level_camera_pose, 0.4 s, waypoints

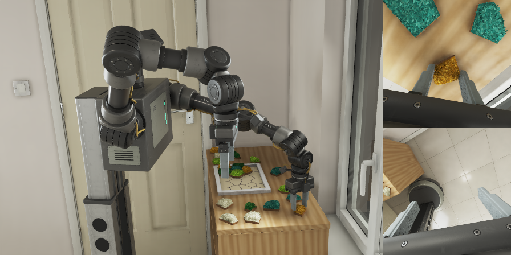R 73 462 1118, 0 100 0, -20 0 -98, 110. L 390 865 1624, 0 100 0, 90 0 44, 45. Base. Camera 895, -2 30 95, 100 5 0
R518616530500600500480500402110 L597716656500600500590500544045 B500500500

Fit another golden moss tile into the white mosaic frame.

L597715656500600500590500544033
